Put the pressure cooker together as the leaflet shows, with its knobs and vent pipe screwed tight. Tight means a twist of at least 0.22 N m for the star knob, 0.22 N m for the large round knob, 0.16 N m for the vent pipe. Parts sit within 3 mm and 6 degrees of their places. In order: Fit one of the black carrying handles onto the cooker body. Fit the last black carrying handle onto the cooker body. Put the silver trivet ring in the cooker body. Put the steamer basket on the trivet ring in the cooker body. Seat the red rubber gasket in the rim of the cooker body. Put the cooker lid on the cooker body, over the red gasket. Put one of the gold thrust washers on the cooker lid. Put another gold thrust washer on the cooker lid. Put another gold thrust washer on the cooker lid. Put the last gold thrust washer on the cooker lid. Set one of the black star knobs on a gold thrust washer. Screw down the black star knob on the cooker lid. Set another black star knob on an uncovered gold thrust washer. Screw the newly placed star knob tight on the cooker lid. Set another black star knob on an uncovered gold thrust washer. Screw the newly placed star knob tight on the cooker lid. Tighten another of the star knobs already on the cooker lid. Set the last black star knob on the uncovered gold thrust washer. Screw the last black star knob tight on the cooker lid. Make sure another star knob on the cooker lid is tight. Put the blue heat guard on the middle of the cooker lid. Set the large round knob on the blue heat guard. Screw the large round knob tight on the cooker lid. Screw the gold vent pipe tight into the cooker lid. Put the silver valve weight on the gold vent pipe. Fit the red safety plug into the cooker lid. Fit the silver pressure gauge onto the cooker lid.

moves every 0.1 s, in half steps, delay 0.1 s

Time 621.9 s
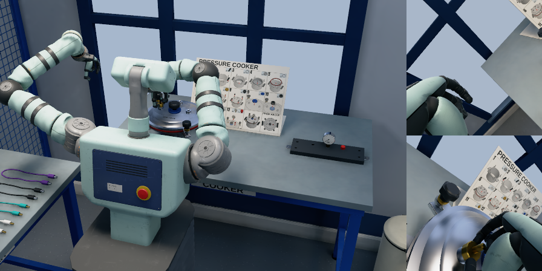C531 R457721674500600500570500571010t510524591i515555592m505537553e503661617 L389694687500600499472499404037t513495595i513427596m506464562e333677617

R503498495502520499500
R503498495502516499500
hold
Rt508522487m500500499
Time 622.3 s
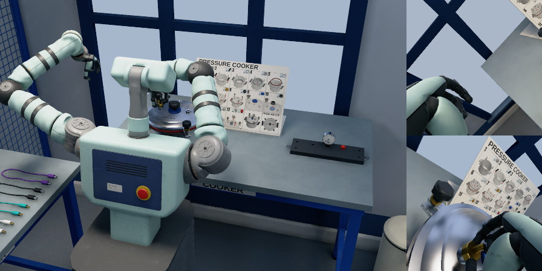C531 R457721674500600501578500562010t510524591i515555592m505537553e499661616 L389694688500600499472499404037t513495595i513427596m506464562e333677617

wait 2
Rt505512494i502488494
Rt499500500i500499500m500500501
R501498498t500499500i500501500
R501498498t499498500i499502500
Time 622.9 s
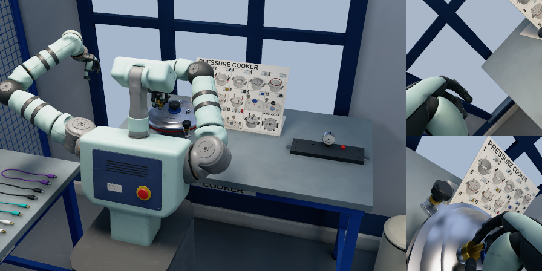C531 R457721674500600501578500562011t510523591i516556592m505537553e499661616 L389693687500600499472499404037t513495595i513427596m506464562e333677617

Rt500497500i500502500
Rt500497500i500502500
Rt501495500i499505500m500499503
Rt503496500m500499506
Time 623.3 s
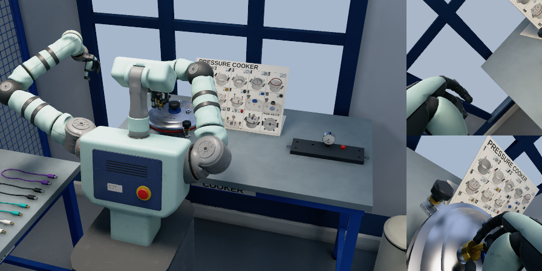C531 R457721674500600501579500562015t510520591i515558592m505537554e499661616 L389693687500600499472499404037t513495595i513427596m506464562e333677617

Rt503498500i499502499m500499506
Rm500500505
Rt502500500
Rm500501502
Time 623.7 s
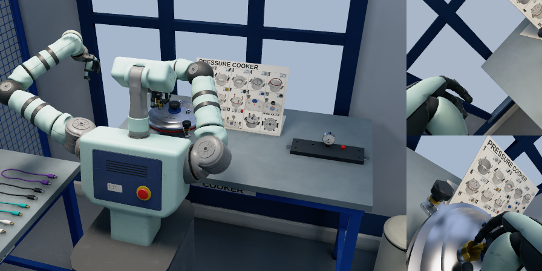C531 R457721674500600501579500562019t513517591i514561591m505536561e499661616 L389693687500600499472499404037t513495595i513427596m506464562e333677617

hold
Rm500500501
hold
R501498498500486500500t500502500i500498500
R501498498500460500500t500506498i500494498m500500498
R503496497500444500500t500503499i500498499m501500500e565518514
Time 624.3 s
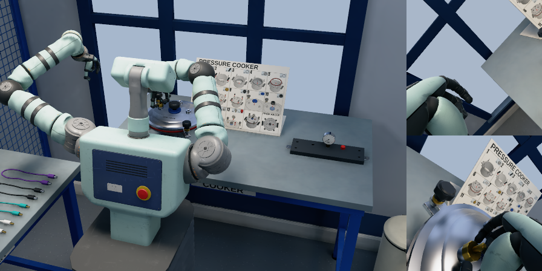C531 R457721674500600500573499568018t514518591i514560591m505537562e500661617 L389693687500600499472499404037t513495595i513427596m506464562e333677617

R503496497500440500500t501506498i501495498m500500498
R501496498500454500500t500498501i499502501m500500501
R501498498500478500500
Ri499503502
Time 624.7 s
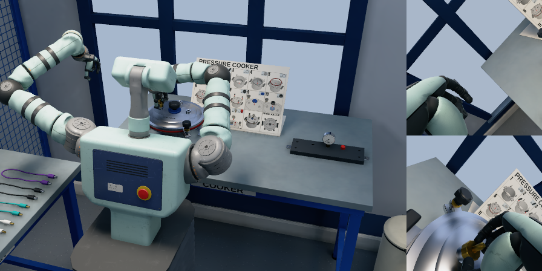C531 R457721674501600501543499590014t514521590i514558591m505537561e513664619 L389693687500600499472499404037t513495595i513427596m506464562e333677617

Ri500501501
Rt501505500i501495500
hold
Ri500495500
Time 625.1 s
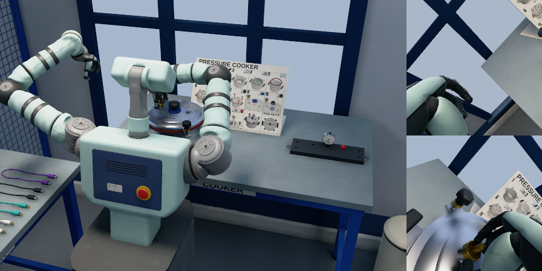C531 R457721674501600501542499591013t514521591i514557592m505537562e514665619 L389693687500600499472499404037t513495595i513427596m506464562e333677617

R501496498t499501499i500496499
Rt500510495i502488494m500500498
Rt502519490i504481488m500500497
Rt502521489i504480487
Rt503523488i505478486m500500497
hold
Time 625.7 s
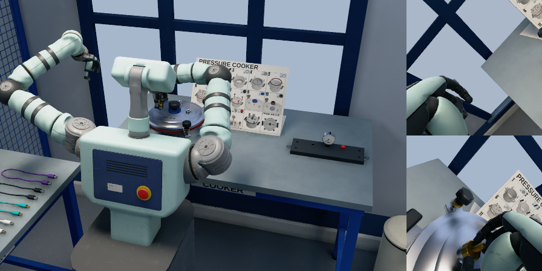C531 R457721674500600500542499591010t515523590i515555592m505537559e514665619 L389693687500600499472499404037t513495595i513427596m506464562e333677617

Rm500500497
R501498498501504502500
R501498498501510502500
R501498498500516500500m500500498
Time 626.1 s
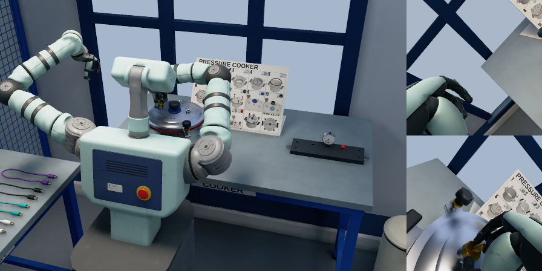C531 R457721674500600500544500590010t514523591i514555592m505537556e514665619 L389693687500600499472499404037t513495595i513427596m506464562e333677617

R501498498500518500500
R503498497500518500500
R503498495500518500500m500500498
R503498495500518500500
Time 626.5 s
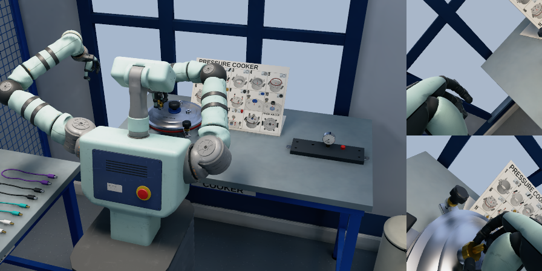C531 R457721674500600500555500583010t512523591i515555592m505537555e510663618 L389694687500600499472499404037t513495595i513427596m506464562e333677617

R503498495500520500500
R503498495501520498500
R503498495502518499500
R503498495500518500500
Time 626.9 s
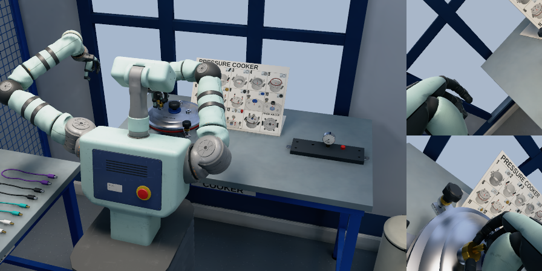C531 R457721674500600500566500575010t511523591i515555592m505537554e505662618 L389694687500600499472499404037t513495595i513427596m506464562e333677617

R503498495500518500500
R501498496500520500500
R501498496500520500500
R501498496500514500500t509523487m500501499
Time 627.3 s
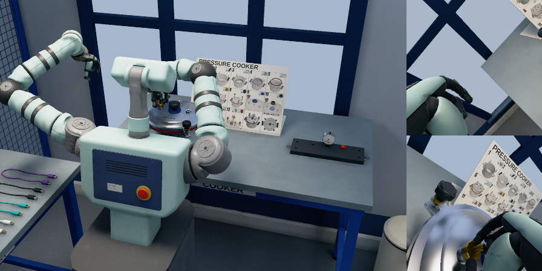C531 R457721674500600500576500565010t510523591i515555592m505537553e501661617 L389693687500600499472499404037t513495595i513427596m506464562e333677617

hold
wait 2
Rt505512494i502488494
Rt499500500i500499500
Rt500499500i500501500
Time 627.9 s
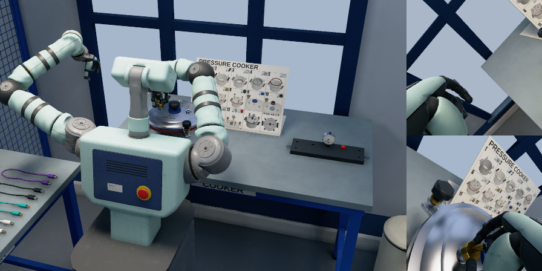C531 R457721674500600500578500563010t510524591i515555592m505538552e499661617 L389693687500600499472499404037t513495595i513427596m506464562e333677617

Rt500498500i500502500
R501496498502502499500t500497500i500502500
Rt500496500i500502500
Rt501495500i499506499m500499504
